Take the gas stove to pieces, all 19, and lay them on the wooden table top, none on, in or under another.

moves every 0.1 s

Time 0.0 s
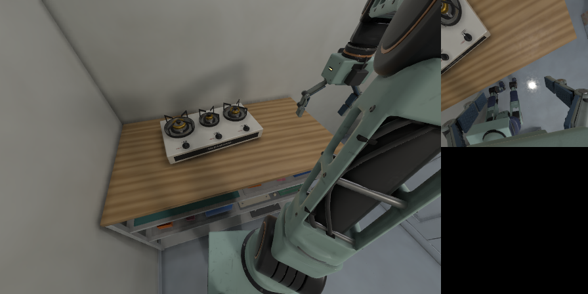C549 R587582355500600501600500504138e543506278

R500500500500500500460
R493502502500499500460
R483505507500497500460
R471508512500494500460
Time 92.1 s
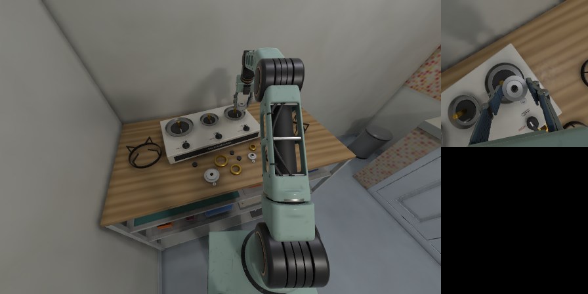C549 R533626440499595532600500501061e533543332

R544501475500505500500
R545502474499506500500
R546504475499507500500
R547507475500507500500
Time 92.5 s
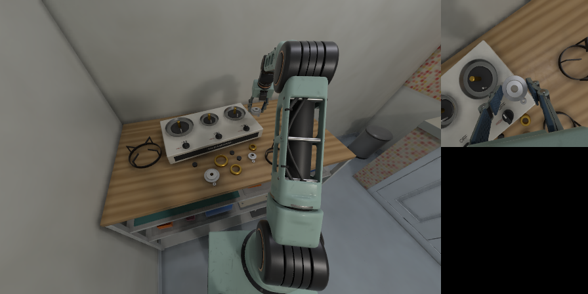C549 R554628429502595532600501492061e540533325

R545511475500506500500
R544515476499506499500
R543522477499506499500
R539527479499505500500
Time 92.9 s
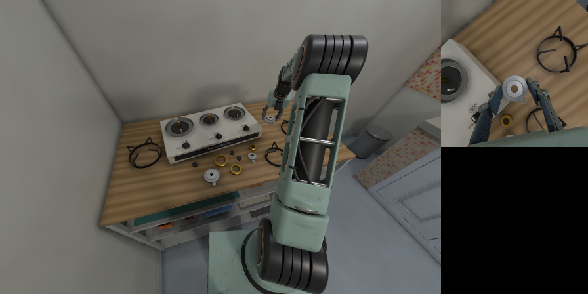C549 R573636418505595531599500483061e548530321

R534534481500504500500
R528540485500503500500
R518543490500502500500
R511542494
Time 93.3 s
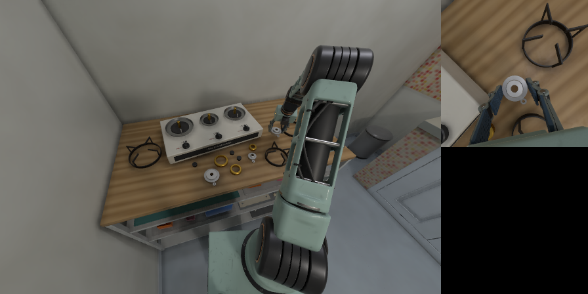C549 R584654413506595531598500479061e555535323

R505534497500501499500
R501524499
R500515499
R500509499500500500517
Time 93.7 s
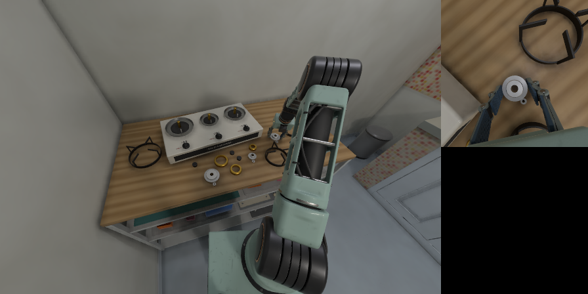C549 R585664412507595531598500479062e557541327

R500503500
R500500500
hold
hold
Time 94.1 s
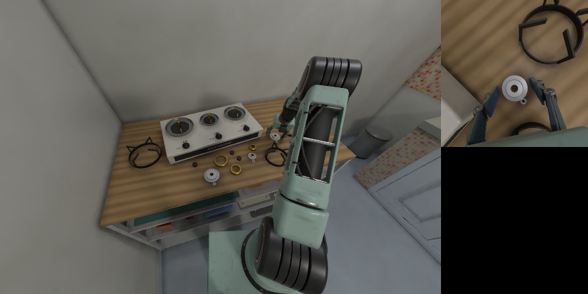C549 R585664412507595531598500479078e557541327

hold
R500488500
R499475501500500500460
R496463502500500501460
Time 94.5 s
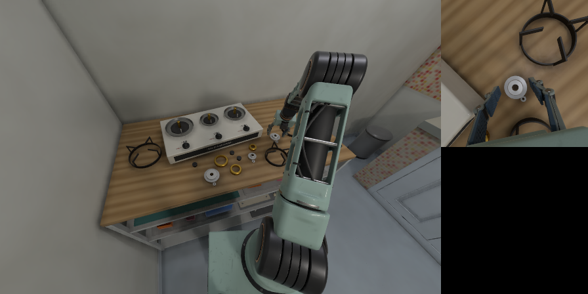C549 R584657412507595531598500479071e556538325

R492459504499501502460
R483459508499504505460
R473464512498506507464
R465472516497508510500
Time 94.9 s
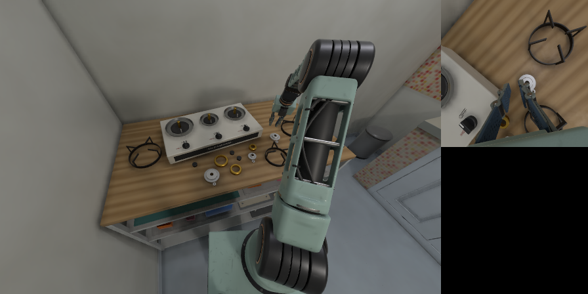C549 R575639417501596529596508472017e552532321

R460480519497510513500
R460487520497510514500
R460491519496510514500
R460493519497511514500
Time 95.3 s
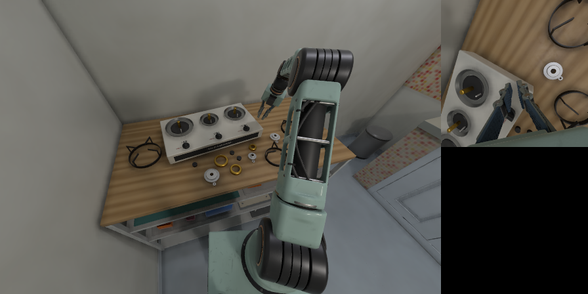C549 R557634425485596524586525456016e550537326

R460494519497510514500
R461497518497509512500
R465502516498508510500
R474508512499505507500
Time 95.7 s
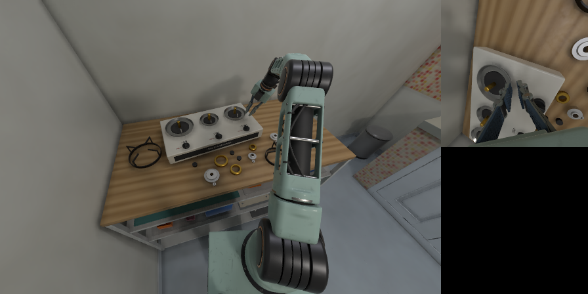C549 R541633432472593523575536444016e548544332

R486512507500503504500
R495509503
hold
hold
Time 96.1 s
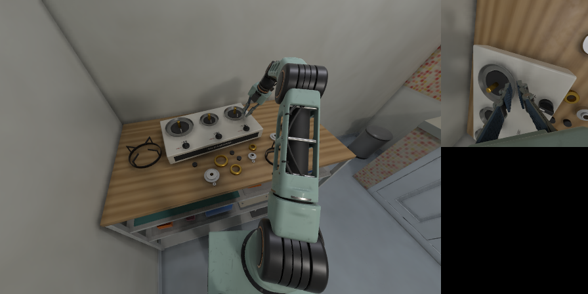C549 R539636433470593523573538443016e547546334

R500500500
R499501500
R498507501
R497513503
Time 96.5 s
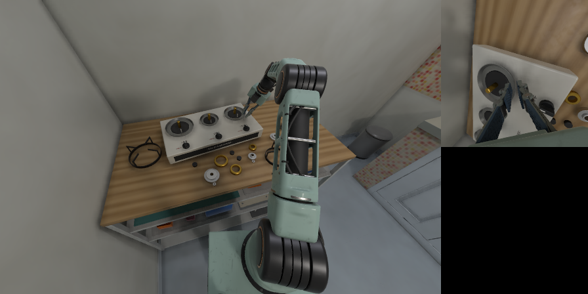C549 R538638434470593523573538443016e547546334

R496514504
R496510503
R498506501
R499505501
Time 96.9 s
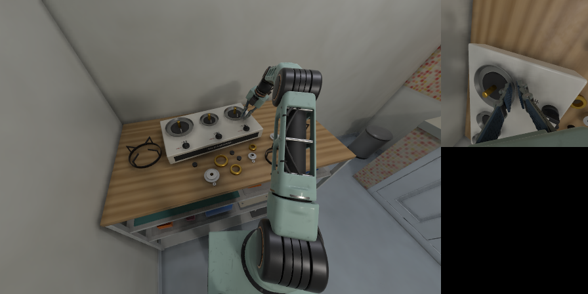C549 R537642435470593523573538443016e546549335

hold
hold
R499501500500500500485
hold
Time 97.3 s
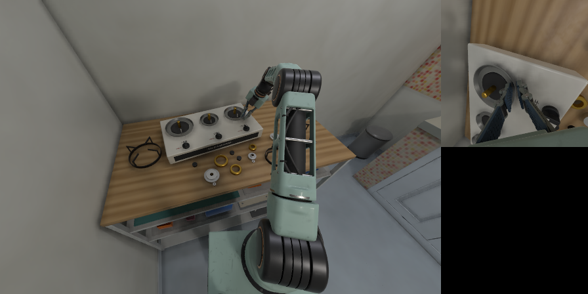C549 R536643435470593523573538443010e546549336

hold
hold
hold
hold
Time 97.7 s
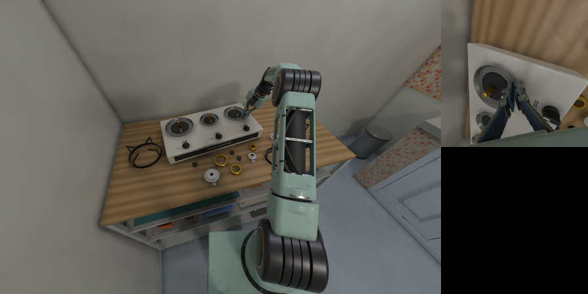C549 R536643435470593523573538443003e546550336

R501498500
R501493500
R500486500
R500476500
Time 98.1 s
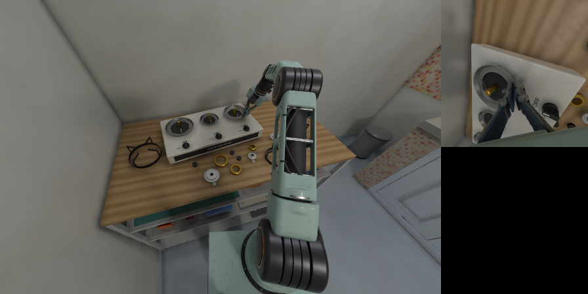C549 R537638435470593523573538443003e546548335

R500470500
R500471500
R500477500
R500487500
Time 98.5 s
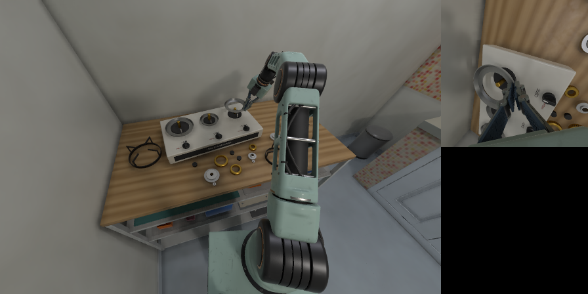C549 R537627435471593523573538443003e546545333

hold
hold
hold
hold
R511499499500501501500
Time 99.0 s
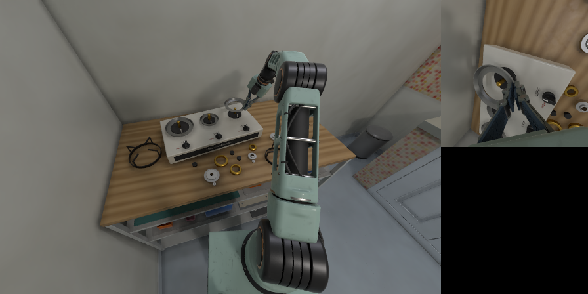C549 R537627435470593523573538443003e546545333

R523498498500502501500
R536497497501503500500
R544498496500505500500
R549501496500506500500
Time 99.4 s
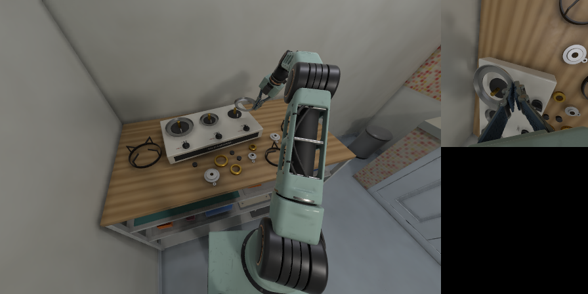C549 R554626433471592525569538439003e552545332

R549506496500506500500
R549511496500507500500
R547517496500507500500
R543525497501505500500
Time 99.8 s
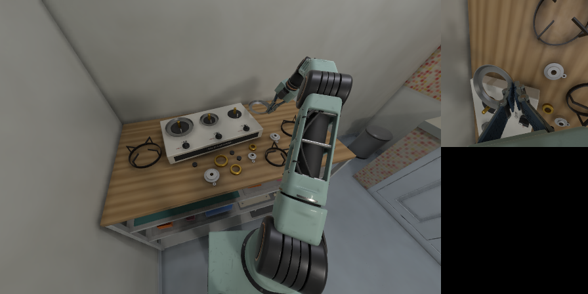C549 R575632432474592528563538432003e561549332

R539532497501504499500
R531539497500504499500
R522543498
R513544499500501500500
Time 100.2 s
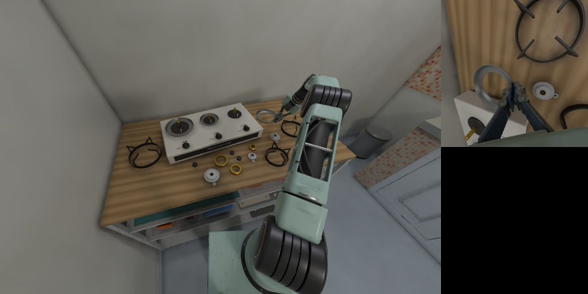C549 R587650431475593529560538430003e569559333

R507541500501501500500
R503533500
R500523500
R500515500
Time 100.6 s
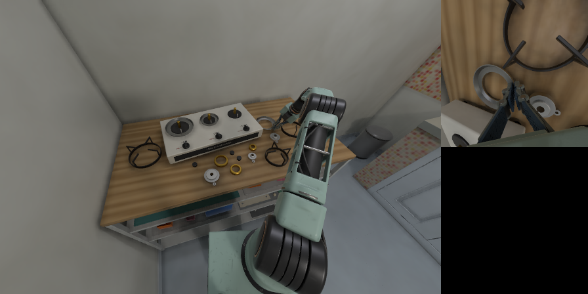C549 R588663431476592529560538429003e571566335

R500509500500500500514
R500503500500500500509
R500500500
R500500499
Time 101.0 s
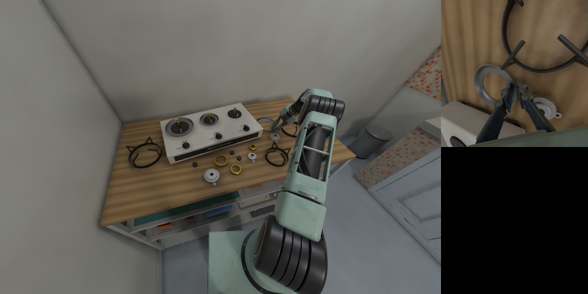C549 R588664431476592530560538429015e571567336

hold
hold
hold
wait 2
R501490498
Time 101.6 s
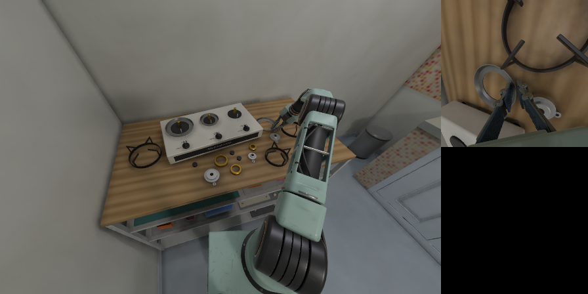C549 R588664431476592530560538429015e571567336

R501479497
R494471498500499500500
R484472498
R471470498500497500500
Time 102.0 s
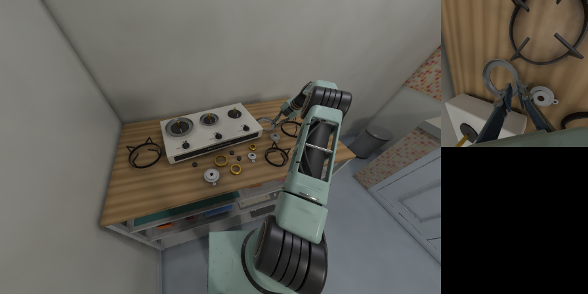C549 R585653430475592529560538430015e569559333

R462471496500495500500
R458472496499494500500
R456473497499494500500
R455475497500494500500
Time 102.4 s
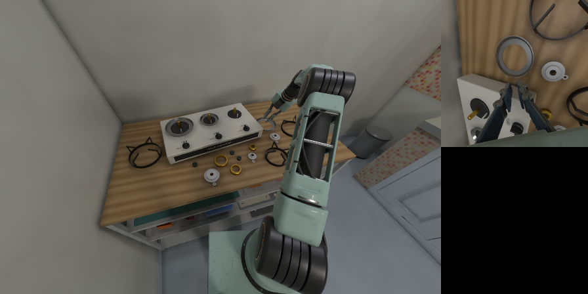C549 R567641428473592527566538435015e560546330

R455477496500493501500
R454480496499492501500
R452484496499492500500
R450487496500492500500
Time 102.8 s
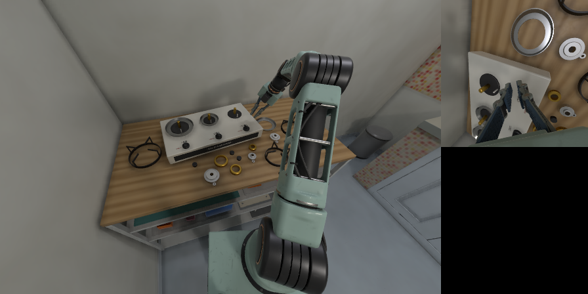C549 R547632426470592524573538443015e551539327

R450491496500493500500
R450495496499493500500
R450499496499492500500
R449501496500492501500
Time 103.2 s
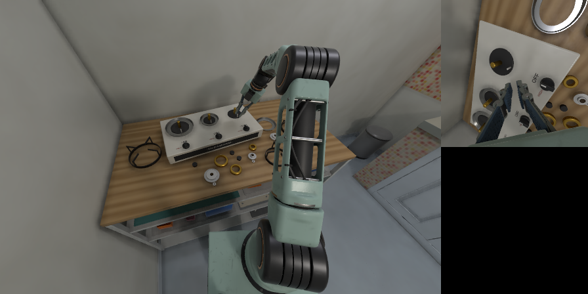C549 R524629424468593520579538451015e542536327

R450504496500493501500
R452508497500494500500
R457511497500495500500
R469513497500496500500
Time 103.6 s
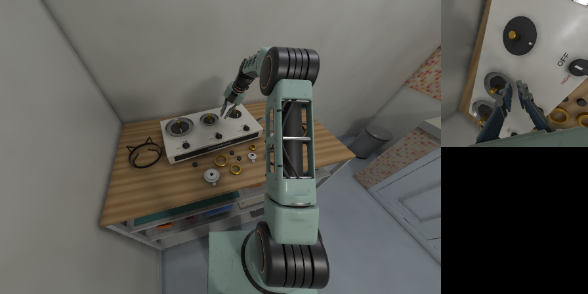C549 R503632422466593517583538459015e534537328

R482514498
R492509499
hold
R500499500
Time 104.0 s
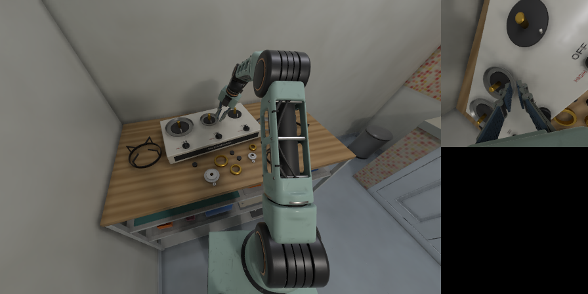C549 R498636422466593516584538460015e532538329

hold
R500501501
R498507502
R496513503
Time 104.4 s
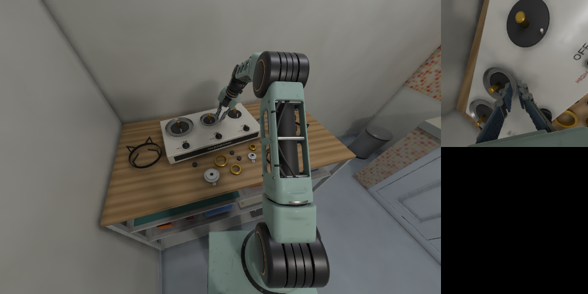C549 R498638422466593516584538460015e532539330

R495514502
R496510502
R497506501
R498504501
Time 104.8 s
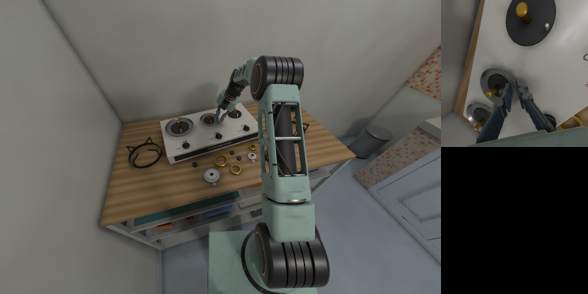C549 R496642423466593516584538460015e531542332

hold
R500501500
R500500500500500500485
R500500500
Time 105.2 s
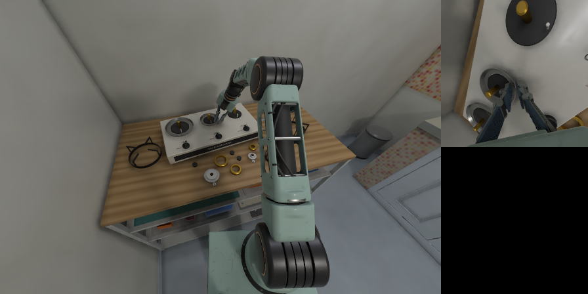C549 R496642423466593516584538460013e531542332

hold
hold
hold
hold
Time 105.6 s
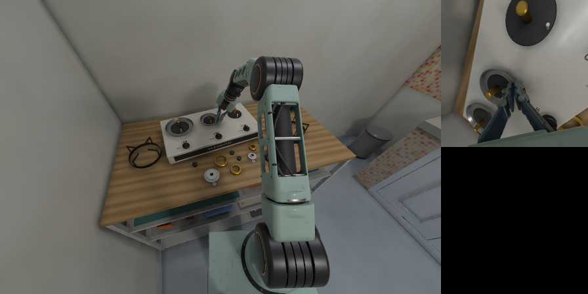C549 R496642423466593516584538460003e531542332

R500499500
R500494500
R500486500
R500476500
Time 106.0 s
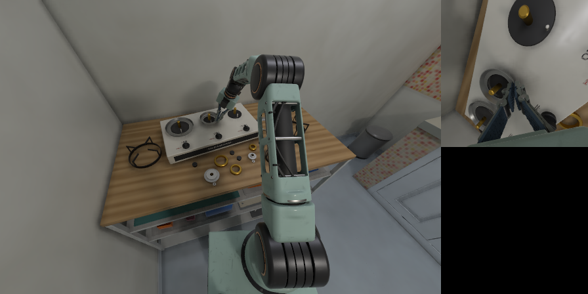C549 R496638423466593516584538460003e531541331

R500469500
R500470500
R500477499
R500488500
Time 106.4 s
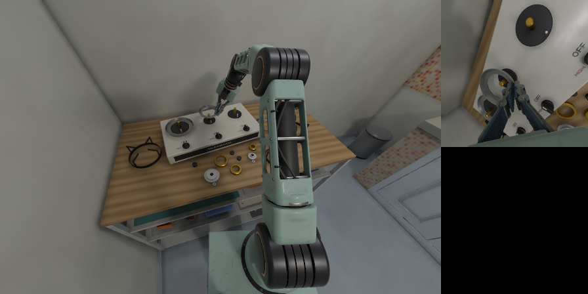C549 R496627423466593516584538460003e531537328

R500496500
hold
hold
R496500489500497501500
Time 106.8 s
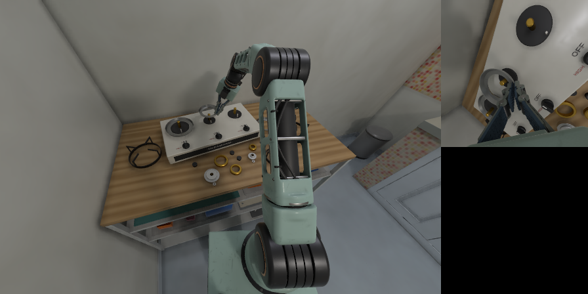C549 R496627422466593516584538461003e531537328

R490501476500494501500
R485499464501490500500
R481500456500487500500
R479501452499485500500
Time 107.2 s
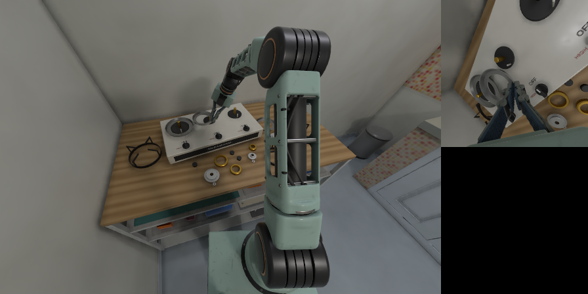C549 R489627406463592511589539475003e531528320

R479501451499483500500
R478502449499482500500
R479502450499482500500
R479503451499481500500
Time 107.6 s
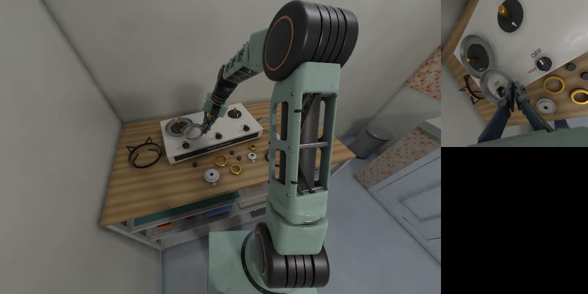C549 R479628383462592501592538501003e531521311

R479504450499481500500
R479506450499482500500
R478509451499483500500
R479516455499485500500
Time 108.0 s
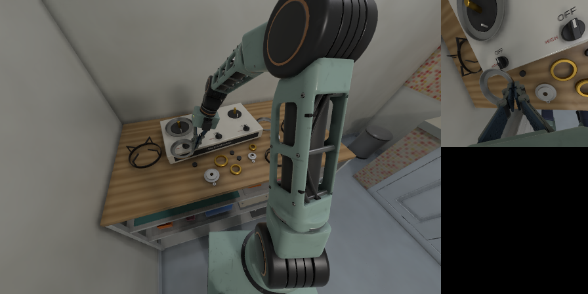C549 R470631361463593491589538525003e529516304

R482525459499488500500
R486536467499490500500
R489543475500493501500
R493547484500496501500
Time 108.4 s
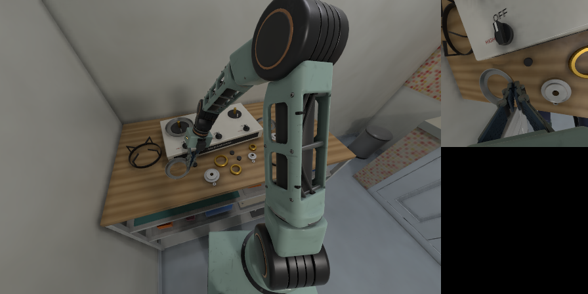C549 R464648348465592485585538537003e526519308

R497545492500498500500
R499536497
R500526499
R501516499
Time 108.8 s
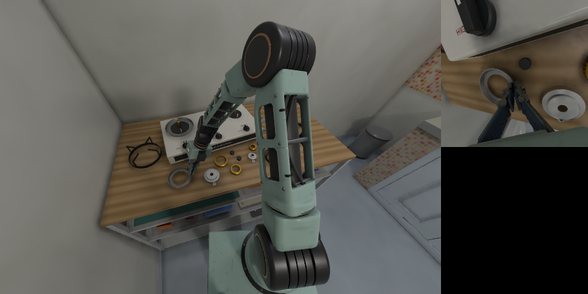C549 R463663346465592485584538537003e524527318

R500510500500500500514
R500503500500500500509
R500501500
hold
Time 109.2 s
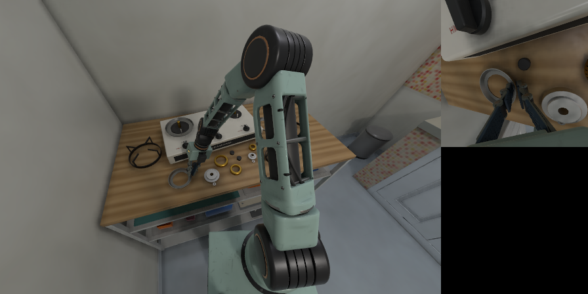C549 R463664346465592485584538538015e524528320

hold
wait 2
R502488501
R504474504500501500500
R503463510500502500500
